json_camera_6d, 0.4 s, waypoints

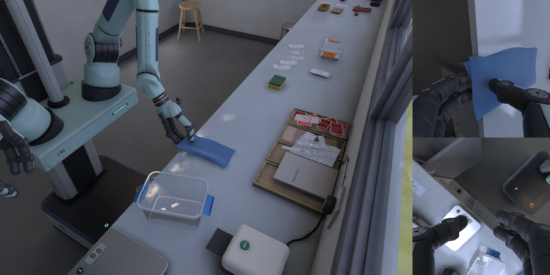R -428 91 615, 1 74 67, -18 -66 73, 44, tips 0 -34 176, 15 32 178, -15 32 178. L -81 7 1124, 50 80 34, 71 -15 -69, 23, tips 0 23 176, 15 -22 178, -15 -22 178. Camera 773, 0 -74 -67
{"right": {"position": [-0.428, 0.091, 0.615], "rotation": [-0.984, 0.125, -0.130, -0.180, -0.660, 0.729], "gripper": 0.044, "thumb": [0.000, -0.034, 0.176], "index": [0.015, 0.032, 0.178], "middle": [-0.015, 0.032, 0.178]}, "left": {"position": [-0.081, 0.007, 1.124], "rotation": [0.500, -0.583, 0.640, 0.709, -0.148, -0.689], "gripper": 0.023, "thumb": [0.000, 0.023, 0.176], "index": [0.015, -0.022, 0.178], "middle": [-0.015, -0.022, 0.178]}}

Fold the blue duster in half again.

{"right": {"position": [-0.428, 0.090, 0.615], "rotation": [-0.984, 0.125, -0.130, -0.180, -0.661, 0.729], "gripper": 0.045, "thumb": [0.000, -0.035, 0.176], "index": [0.015, 0.033, 0.178], "middle": [-0.015, 0.033, 0.178]}, "left": {"position": [-0.083, 0.002, 1.122], "rotation": [0.500, -0.583, 0.640, 0.710, -0.148, -0.689], "gripper": 0.008, "thumb": [0.000, 0.015, 0.176], "index": [0.015, -0.014, 0.178], "middle": [-0.015, -0.014, 0.178]}}
